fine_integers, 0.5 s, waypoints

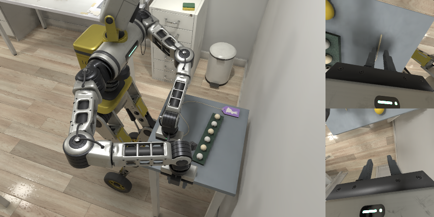R 454 -388 172, 0 0 -100, 100 2 0, 42. L 350 -184 30, 0 0 -100, -100 -1 0, 22. Base. Camera 534 -743 1021, -23 59 -77, 93 36 0
45412,-38776,17229,22011,22410,-34,4187,34987,-18388,3025,22348,-22025,-47,2181,0,0,0

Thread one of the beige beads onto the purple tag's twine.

45420,-38785,17218,22010,22411,-35,4187,35589,-17726,2225,22362,-21995,-75,2181,5,1,-3
